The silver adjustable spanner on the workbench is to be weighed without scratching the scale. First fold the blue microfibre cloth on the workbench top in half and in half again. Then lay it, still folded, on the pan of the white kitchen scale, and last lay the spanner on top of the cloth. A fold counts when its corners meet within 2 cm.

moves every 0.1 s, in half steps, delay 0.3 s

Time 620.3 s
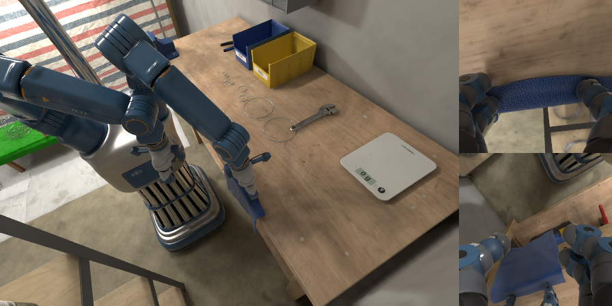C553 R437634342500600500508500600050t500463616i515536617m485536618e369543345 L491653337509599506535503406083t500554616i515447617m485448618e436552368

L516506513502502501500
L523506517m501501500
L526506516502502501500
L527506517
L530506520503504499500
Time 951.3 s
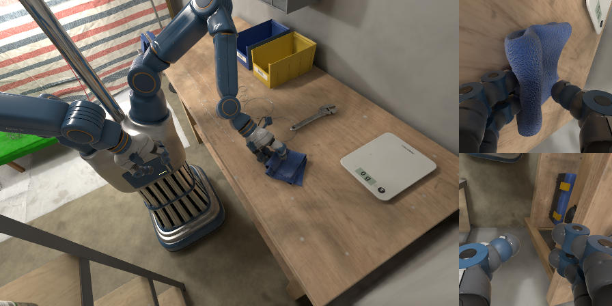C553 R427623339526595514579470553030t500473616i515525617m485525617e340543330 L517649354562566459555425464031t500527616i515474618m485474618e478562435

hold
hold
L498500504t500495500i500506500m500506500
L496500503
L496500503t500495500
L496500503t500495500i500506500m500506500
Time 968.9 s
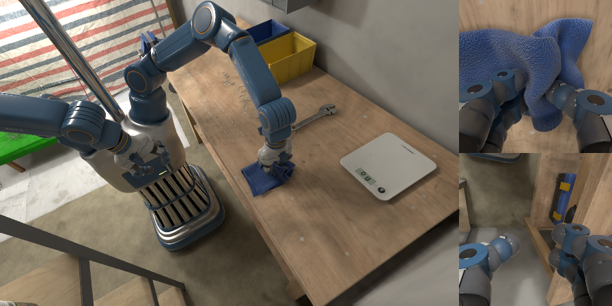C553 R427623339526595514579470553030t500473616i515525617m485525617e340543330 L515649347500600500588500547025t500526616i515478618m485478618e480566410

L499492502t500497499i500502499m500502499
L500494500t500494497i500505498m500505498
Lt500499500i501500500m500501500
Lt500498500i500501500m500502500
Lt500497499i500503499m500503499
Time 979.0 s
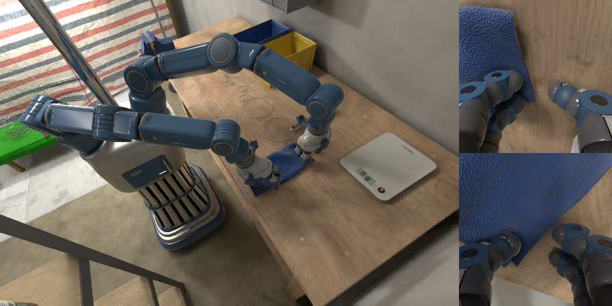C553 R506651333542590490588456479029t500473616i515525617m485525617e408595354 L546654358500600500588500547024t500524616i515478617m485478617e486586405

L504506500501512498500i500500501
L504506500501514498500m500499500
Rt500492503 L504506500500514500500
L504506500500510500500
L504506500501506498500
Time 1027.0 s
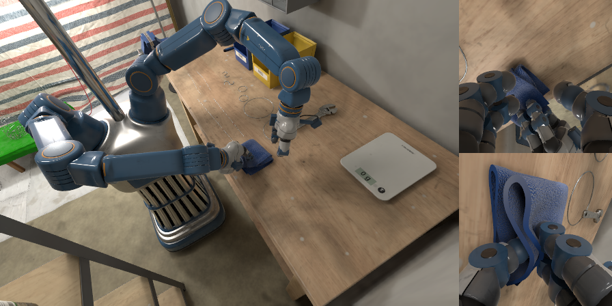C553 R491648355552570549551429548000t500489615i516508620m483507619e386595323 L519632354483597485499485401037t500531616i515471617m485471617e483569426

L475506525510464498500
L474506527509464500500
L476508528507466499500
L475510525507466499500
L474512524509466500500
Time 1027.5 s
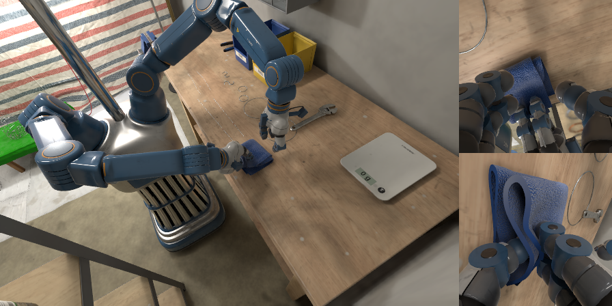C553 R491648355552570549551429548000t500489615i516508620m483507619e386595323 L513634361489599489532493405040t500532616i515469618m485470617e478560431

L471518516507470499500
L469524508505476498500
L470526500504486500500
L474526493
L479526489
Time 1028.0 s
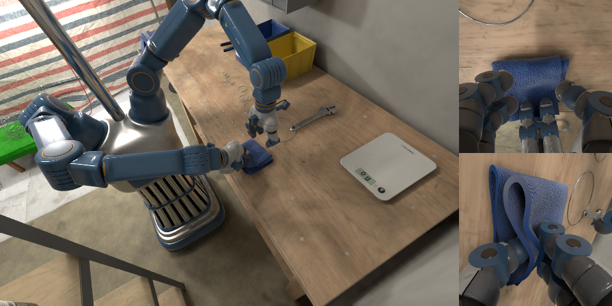C553 R491648355552570549551429548000t500489615i516508620m483507619e386595323 L506638367492599493559498419040t500532616i515469618m485470617e473554433

L482520491
L489510494
hold
L500500500
hold
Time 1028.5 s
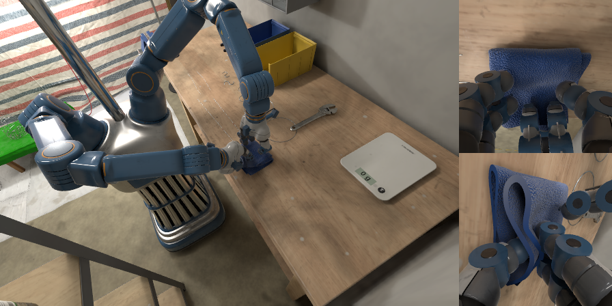C553 R491648355552570549551429548000t500489615i516508620m483507619e386595323 L500645365492600494562500421040t500532616i515469618m485470617e474555431

L499500502
L499508502502500501500
L500514500505500503500
L500516500505500503500
L500516500504500502500
L500512500504500502500
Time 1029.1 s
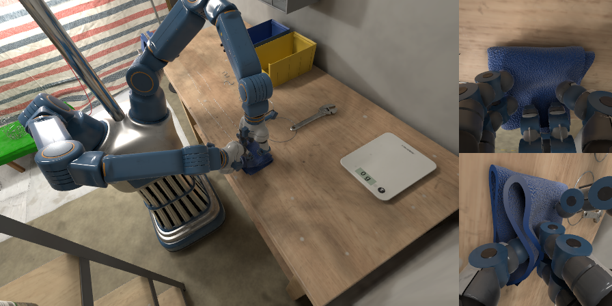C553 R491648355552570549551429548000t500489615i516508620m483507619e386595323 L500646365492600495562501421040t500532616i515469618m485470617e475557430

L500506500
L500504500
hold
hold
hold
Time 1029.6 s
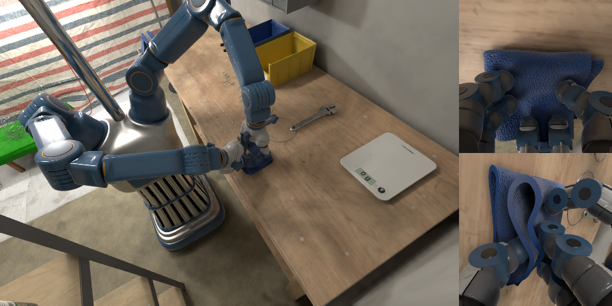C553 R491648355552570549551429548000t500489615i516508620m483507619e386595323 L500650365490599498562505421040t500532616i515469618m485470617e477559428

hold
hold
L499500502
L499502502
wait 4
L500502500
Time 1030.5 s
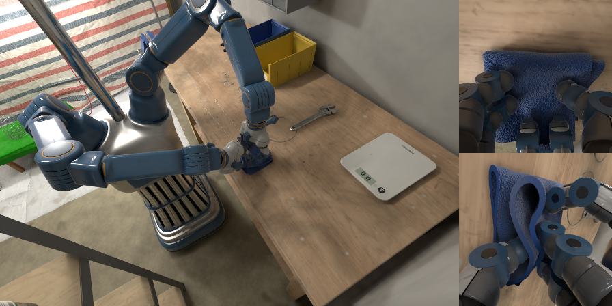C553 R491648355552570549551429548000t500489615i516508620m483507619e386595323 L500650365490599498562505421040t500532616i515469618m485470617e477559428

hold
Lt500499501
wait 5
R498498499t500508494i499493496m502494496 Lt500500499
R496496498t500497498i499504499m502505499
R497494496t500485501i499515499m502515500 Lt500501499
R497494496t500485500i499519498m502518499
R496494498t500482501i499520498m502519499
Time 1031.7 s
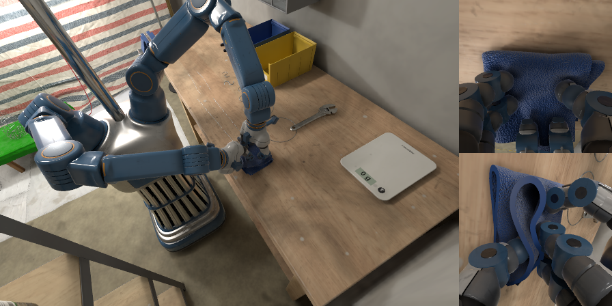C553 R490647355552570549551429548000t500489615i516509620m483508619e386595323 L500650365490599498562505421039t500531616i515469618m485470617e477559428

R496494500t500490501i500513499 Li500500499
R498494499i500507499m500507499
R498494499t500499500i500502500
R496494498
R496494498
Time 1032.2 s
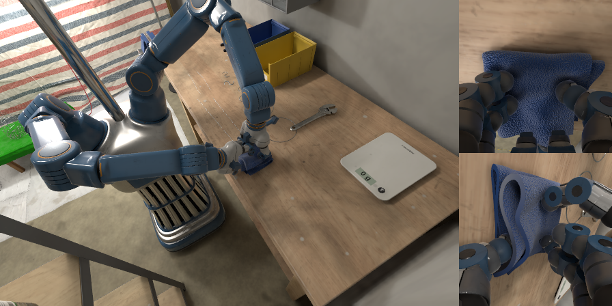C553 R490646354552570549551429548033t500471616i515527617m485527618e385594322 L500650365490599498562505421040t500532616i515470617m485470617e477559428

R496494498
R496494498 Li500500501
hold
Lt500500501
hold
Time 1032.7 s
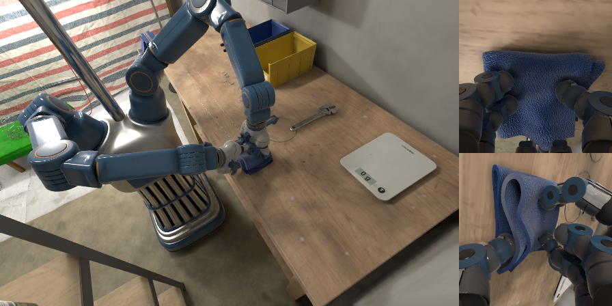C553 R489645354552570549551429548034t500471616i515528617m485527617e384593322 L500650365490599498562505421040t500532615i515469617m485470617e477559428

hold
R491500491
R482498484 Lt500501500
R477498479
R478498482
R474496480500502500500
R467492481499504502500
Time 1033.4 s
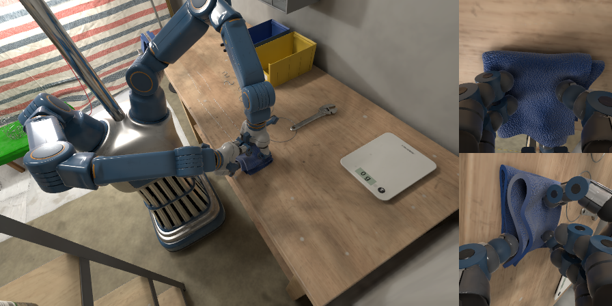C553 R486644351552570549551429548034t500471616i515528617m485528617e381592319 L500650365490599498562505421040t500532616i515469617m485470617e477559428

R454486485498510504500
R443478493497516505500
R435474500495520506500
R431470502494522508500
R430468504494522511500
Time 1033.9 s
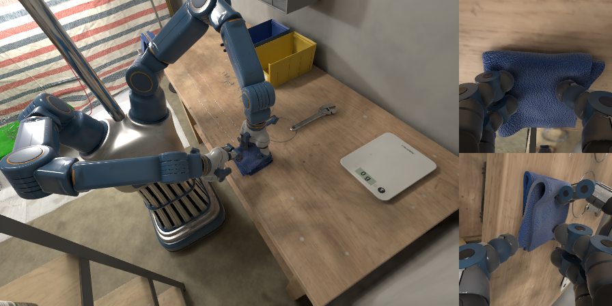C553 R477642346554571545555430545034t500471616i515528617m485528617e371584315 L500650365490599498562505421040t500532616i515469617m485470617e477559428

R432468505494522511500
R432466505494520511500e449420532
R432464505494518511500
R432464505496516512500
R435464507496514512500
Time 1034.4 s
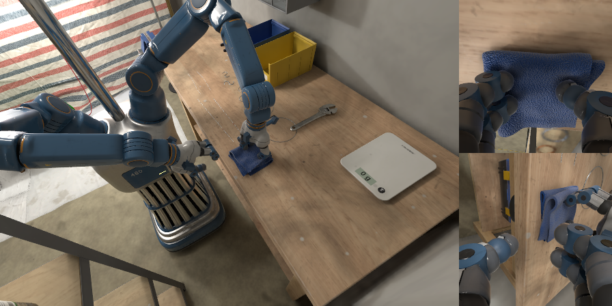C553 R458634347556578529569437536034t500471616i515528617m485528617e356559320 L500650365490599498562505421040t500532616i515469617m485470617e477559428

R441468505496514512500
R452474506495512509500
R471486503497506505500
hold
hold
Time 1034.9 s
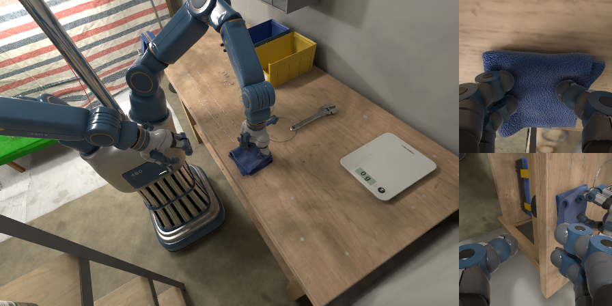C553 R440624348551584518579446527034t500471616i515528617m485528617e343543331 L500650365490599498562505421040t500532616i515469617m485470617e477559428

hold
L497500501
L495502497500504500500
R500498500 L492502494500508500500
L489502492500512500500
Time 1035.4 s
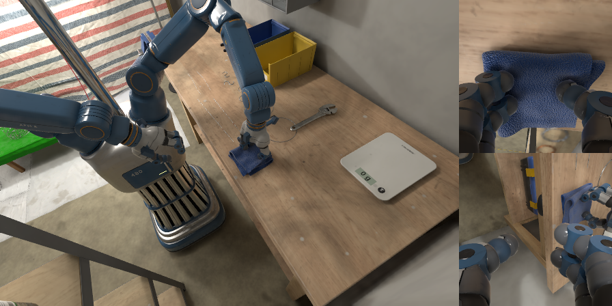C553 R438624349550585516581447526034t500471616i515528617m485528617e342542332 L500650365490599498562505421040t500532616i515470617m485470617e477559428

L487500491500514500500
L486502488500516500500t500500499
L486502488500516500500
L486502488500516500500i499500500
L485502490500514500500
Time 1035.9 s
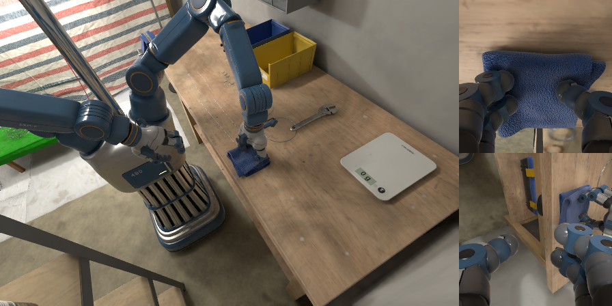C553 R438623349550585516581447526034t500471616i515528617m485528617e342542332 L497650363490600499554504416040t500532616i515470617m485470617e477560427

L487502491500512500500
L490502493500510500500t500500501
L496500495500506500500
hold
hold
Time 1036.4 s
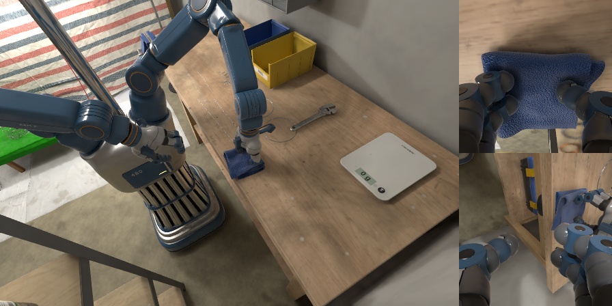C553 R438623349550585516581447526034t500471616i515528617m485528617e342542332 L494651360490600501542505409040t500532615i515470617m485470617e478560425

Li500499500
R502502501t500497500i500503500m500503500
R511512497501502494500t500492500i500508500m500508500
R521524491505502487500
R530540486507502479500 Li501500500
R539550482508502472500 Lt500501501
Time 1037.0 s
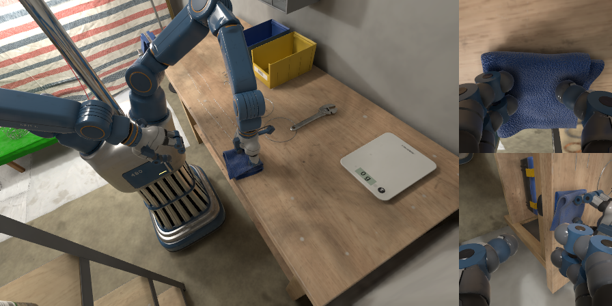C553 R439624348552584516580446526038t500469616i515529617m485530617e343543331 L493651360490600501541505409039t500532616i515469617m485470617e478560425

R546556481509502471500
R550558479510504469500
R549558480508504468500
R550556483508504468500 Lt500501500
R550548490508504472500
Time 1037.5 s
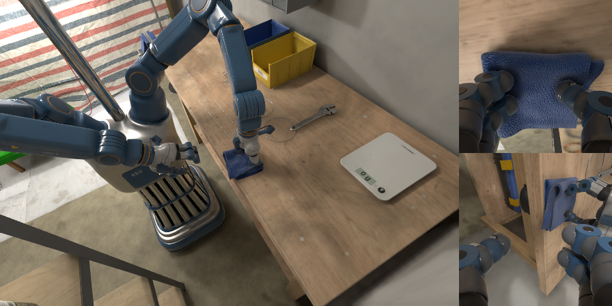C553 R450638344571568521565426519049t500463616i515535617m485535617e351554323 L493651360490600501541505409040t500532616i515469617m485470617e478560425

R548540494507502479500 L500502500
R546534499505500482500
R542528502504500484500
R537522503502500488500
R530516502503500490500 Lt500502500
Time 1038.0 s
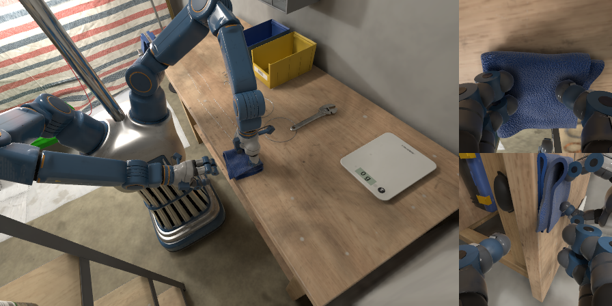C553 R463651341584548524546412512049t500463616i515535617m485535617e362572315 L493651360490600501541504409040t500532616i515469617m485470617e478560425

R517508502
Li500501500
R499500502
hold
R502500501 Lt500501500
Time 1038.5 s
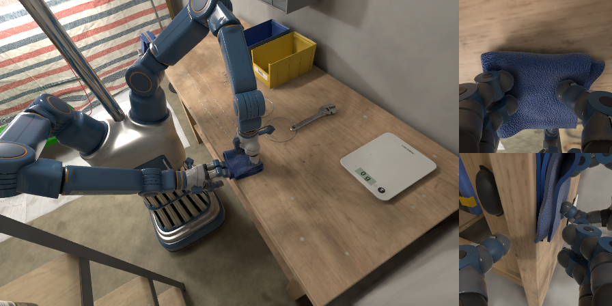C553 R470654342588541524540409511049t500463616i515535617m485535617e366581313 L493651360490600501541505409040t500532616i515469617m485470617e478560425

R516498504498502499500
R529496509499504497500
R536496510
R532494508500504500500
R522486505 Li501500500
R510482503
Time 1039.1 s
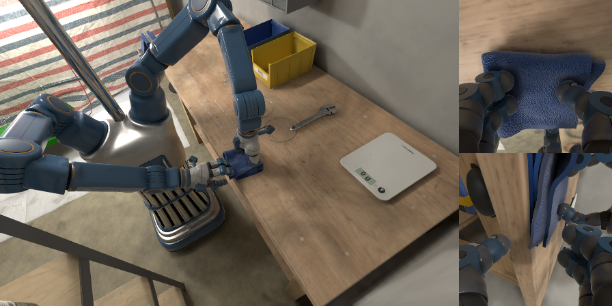C553 R475654343588541523539409510049t500463616i515535617m485535617e371581316 L493651360490600501541505409040t500532616i515470617m485470617e478560425

R502482501 Lt500500501
R500482500
R502484501
R502486501
R502486501 Li500499500
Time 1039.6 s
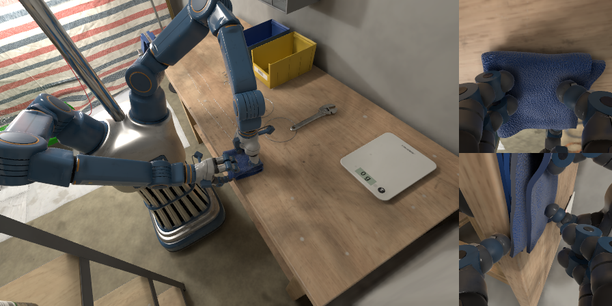C553 R478650344589541522540409510049t500463616i515535617m485535617e373577318 L493651360490600501541505409040t500532616i515470617m485470617e478560425

R502488501
R504488502
R504488502
Lt500501500
R502498501
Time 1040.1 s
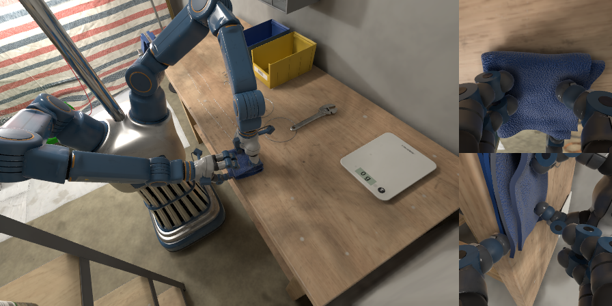C553 R479646344589541522540409510049t500463616i515535617m485535617e372575319 L493651360490600501541505409040t500532616i515469617m485470617e478560425

hold
hold
R504498502t500502500i500497500m500498500 Lt500501500
R506498505t500504500i500495500m500495500
R508498506t500505500
R508500506i500495500m500495500
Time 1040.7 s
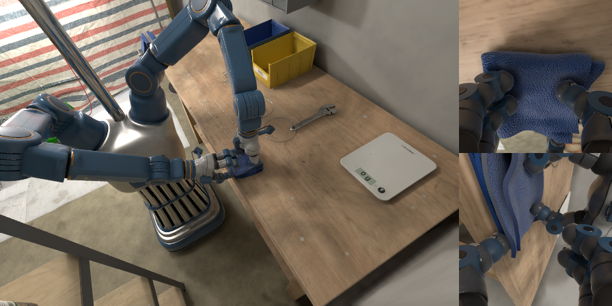C553 R479646344589541522540409510049t500463616i515535617m485535617e372575319 L493651360490600501541505409040t500532616i515469617m485470617e478560425

R509500505500502500500t500504500i500496500m500496500
R509500505m500498499
Rt500501500m500499500
Rt500502499i500498499m500498499
R500500500t500507498i500494498m500495499 Li501500501
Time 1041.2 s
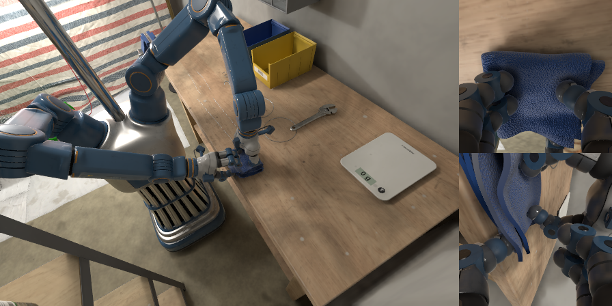C553 R481645346589541521540409510038t500469616i515530617m485530617e375574321 L493651360490600501541505409040t500532616i515469617m485470617e478560425

Rt500501500i500499500m500501500
Rt500503499i500497499m500498499
Rt500498501i500502501m500501501
Rt500498501
hold
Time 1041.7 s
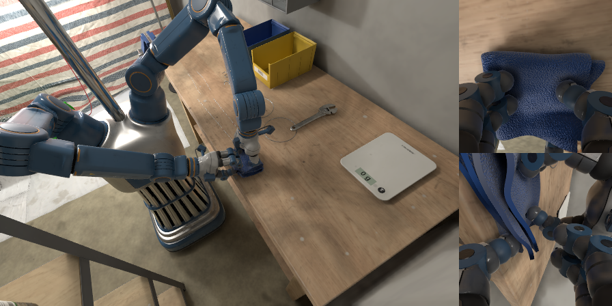C553 R482646346589541521540409510033t500472615i515527617m485528617e375575321 L493651360490600501541505409040t500532616i515470618m485470617e478560425

R498494499
R496486498 Li500500499
R494482499500498500500
R494482499
R495484497 Li500499500
R496484498
R495488497
